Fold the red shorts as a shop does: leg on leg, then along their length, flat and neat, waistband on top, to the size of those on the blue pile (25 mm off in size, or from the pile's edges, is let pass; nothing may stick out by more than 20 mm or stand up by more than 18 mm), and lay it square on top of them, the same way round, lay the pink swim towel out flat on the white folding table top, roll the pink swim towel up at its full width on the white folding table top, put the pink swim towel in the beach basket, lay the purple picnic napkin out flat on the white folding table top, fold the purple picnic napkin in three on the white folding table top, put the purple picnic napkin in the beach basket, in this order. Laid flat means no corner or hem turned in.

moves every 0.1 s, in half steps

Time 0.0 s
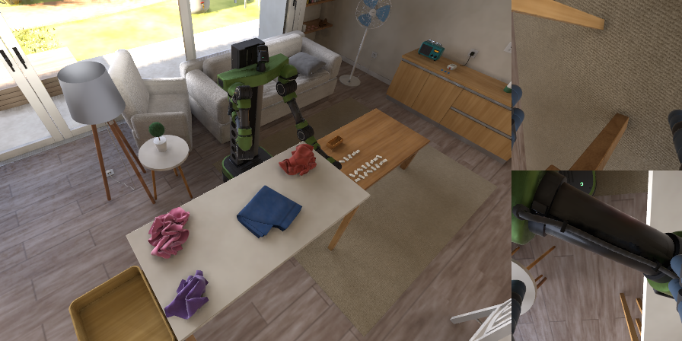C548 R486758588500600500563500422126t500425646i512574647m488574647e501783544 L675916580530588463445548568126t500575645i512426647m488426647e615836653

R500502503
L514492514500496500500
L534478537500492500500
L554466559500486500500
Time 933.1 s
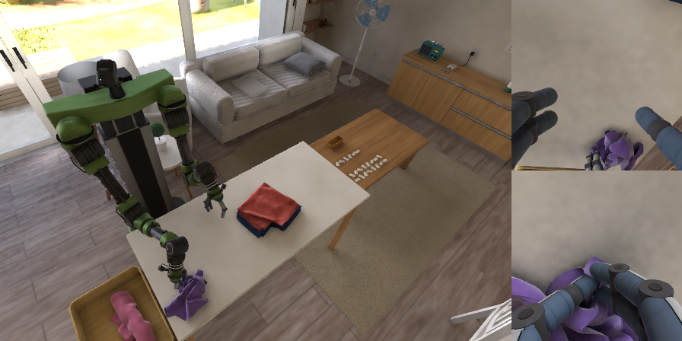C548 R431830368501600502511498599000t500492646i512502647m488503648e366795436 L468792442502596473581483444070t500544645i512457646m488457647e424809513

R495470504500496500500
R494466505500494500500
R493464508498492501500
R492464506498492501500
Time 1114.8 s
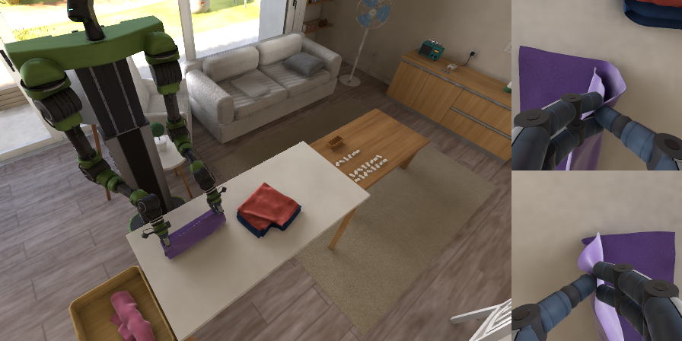C548 R411809406509599488443515581000t500490645i512505647m488505647e322752471 L468811454511599489570485430000t500507643i512496646m488501645e405752545

R493518508495500497500 L494518502495500497500
R492520506495500497500 L494518502495500497500
R492520509495500497500 L491520505495500497500
R487520510495500497500 L489520509496500495500
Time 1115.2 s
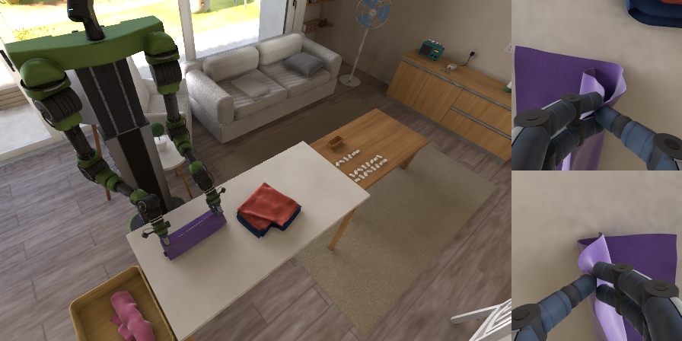C548 R410812407511598485443519580000t500490645i512505647m488505647e319752472 L467814454513598487569481430000t500507643i512496646m488501645e404751547

R489520511496500495500 L487520510495500494500
R487520513496500495500 L489518511
R487520513496500495500 L489518511496500495500
R486520514495500497500 L488520514496500495500
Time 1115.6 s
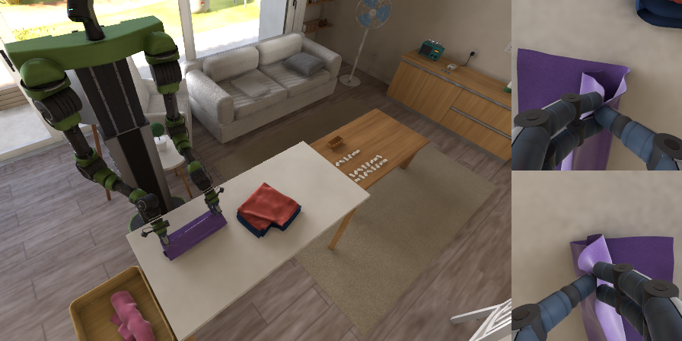C548 R408816410513598482443522579000t500490645i512505647m488505647e316752474 L465817457516597484569477431000t500507643i512496646m488501645e402751551

R486518514495500497500 L487520513496500495500
R487518516495500497500 L487520513496500495500
R487520516495500497500 L486520514495500497500
R487520516495500497500 L486520514496500495500
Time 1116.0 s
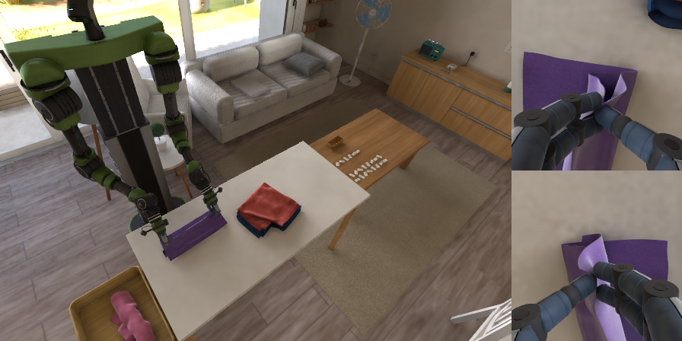C548 R406818412515597479444526579000t500490645i512505647m488505647e313751476 L463821459518597482568474432000t500507643i512496646m488501645e400751554

R486522514496500495500 L486520514495500494500
R484522515496500495500 L486522514
R484524515496500495500 L485522517495500497500
R486522514495500497500 L486520514495500497500
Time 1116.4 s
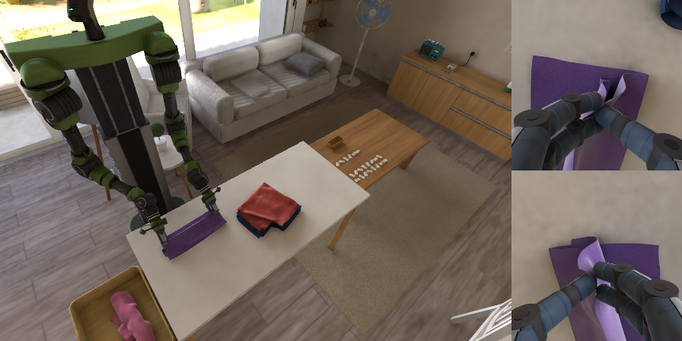C548 R404822415517596477445529578000t500490645i512505647m488505647e309751477 L461824462521596479567471432000t500507643i512496646m488501645e399750557

R490516510 L490516510
R494510505 L494510505
hold
hold
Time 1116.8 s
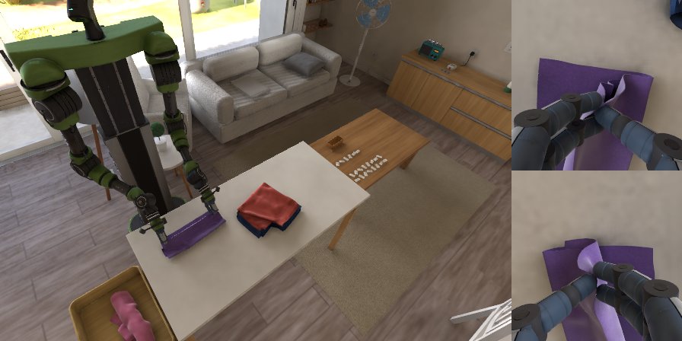C548 R403823416518595475445530578000t500490645i512505647m488505647e308751477 L460825463522595478567469433000t500507643i512496646m488501645e398749559

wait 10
R495504504 L495504504
R493508508499500498500 L492506509499502498500
R489512511 L490510513
R487514513499498498500 L488510514
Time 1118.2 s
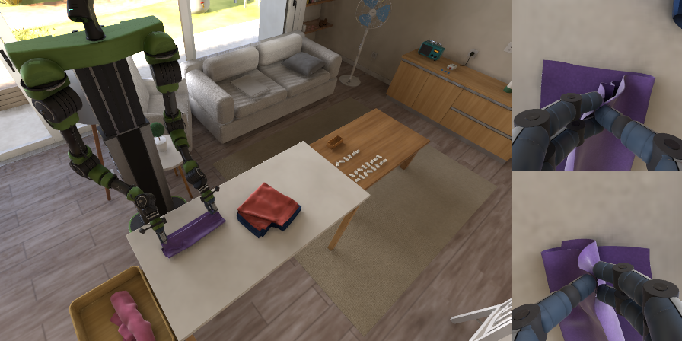C548 R402824417518595475445531578000t500490645i512505647m488505647e307750477 L459826464522595477567468432000t500507643i512496646m488501645e398749560

R487514513499498498500 L487512516499502498500
R487514513499498498500 L487512516
R487514513 L486512514499502498500
R488514514499500498500 L486510514
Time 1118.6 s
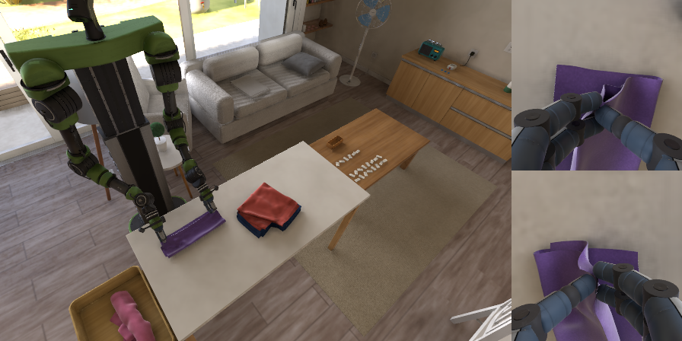C548 R400826420519595474444532577000t500490645i512505647m488505647e305750478 L458828467523595477566468432000t500507643i512496646m488501645e397748562

R488514514499500498500 L486510514499500498500
R486514514499500498500 L486510514
R486514514499500498500 L486512514499500498500
R486514511 L487510513499500498500
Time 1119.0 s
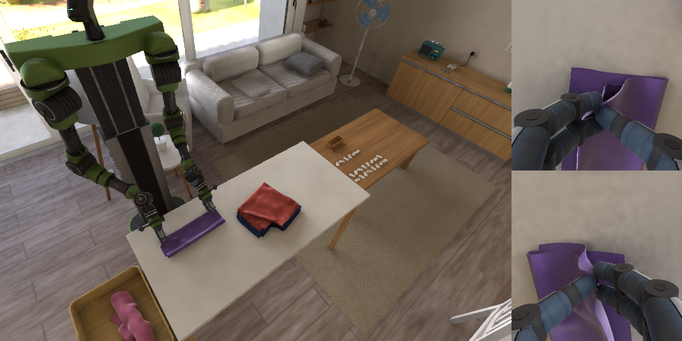C548 R398828422520594473445533576000t500491645i512505647m488505647e302749478 L456829469523594476566467432000t500507643i512496646m488501645e396748565

R491510507 L490508510
R495506504
hold
hold
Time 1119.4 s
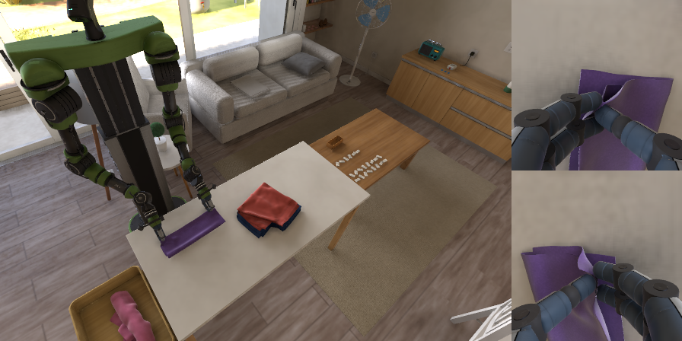C548 R397829423520594473445534576000t500491645i512505647m488505647e301749478 L454830471524594475565466432000t500507643i512496646m488501645e395747566

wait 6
R497504500 L497504500
R496506501 L497506500
R494508502 L497508502
hold
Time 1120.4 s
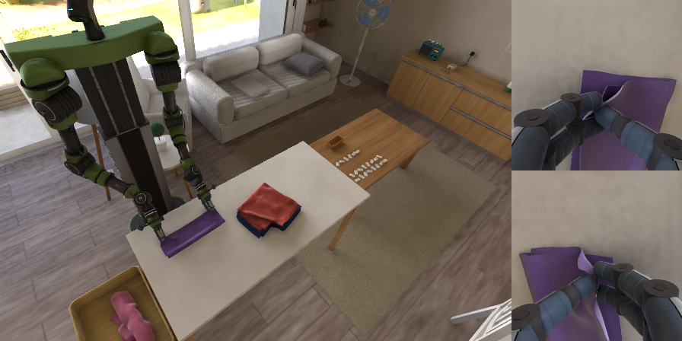C548 R396830424520594473445534576000t500491645i512505647m488505647e301749478 L454831471524594475565466432000t500507643i512496646m488501645e395747566

R498506501 L498506501
hold
R499502498 L499502498
hold
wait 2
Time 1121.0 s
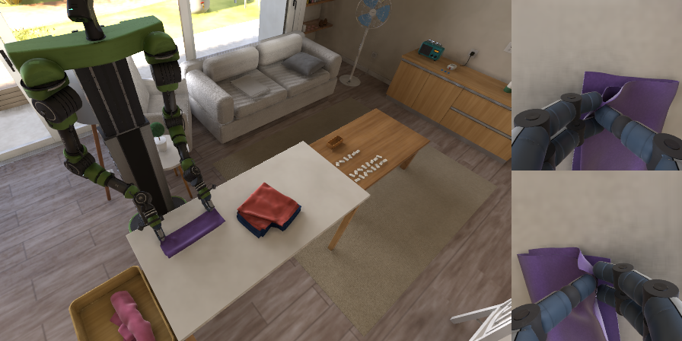C548 R396830424520594473445534576000t500491645i512505647m488505647e301749478 L454831471524594475565466432000t500507643i512496646m488501645e395747566

Rt500512494i500489494m500491495 Lt500492496i500507496m500504497
Rt500501498i500501498m500502498 Lt500502500i500496499m500492501
Rt500489500i500514499m500514500 Lt500514502i500484501m500481502
Rt500484501i500518500m500518500 Lt500518503i500481501m500477502
Rt500484502i500518501m500517501 Lt500517502i500482501m500479501
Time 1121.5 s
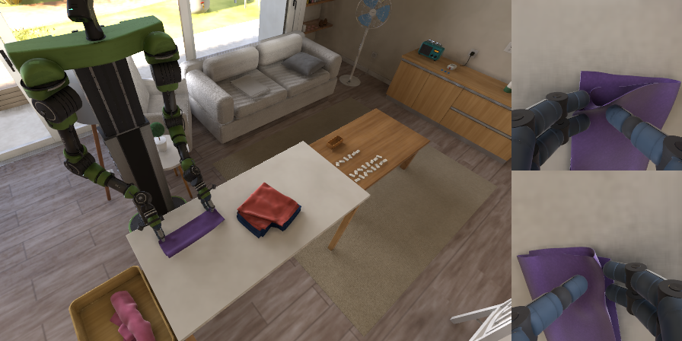C548 R396830424520594473445534576021t500480645i512518647m488518646e301749478 L454831471524594475565466432020t500520645i512482646m488484646e395747566

Rt500492501i500510500m500509500 Lt500509501i500490501m500488501
Lt500503500i500496500m500495500
hold
hold
Lm500499501
hold
hold
Lm500498501
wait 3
R499496498 L499496498
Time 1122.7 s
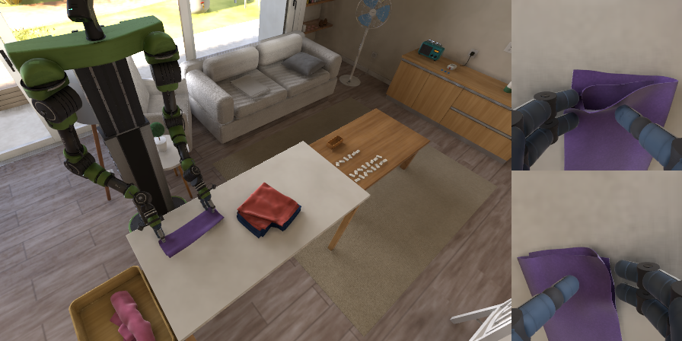C548 R396830424520594473445534576032t500475646i512524646m488524646e301749478 L454831471524594475565466432032t500525645i512476647m488477647e395747566

R500490500 L498490501m500497500
R498486501 L497486502
R498482501 L498482501m500500499
R500480497504500505500 L500478497504500502500m500501500
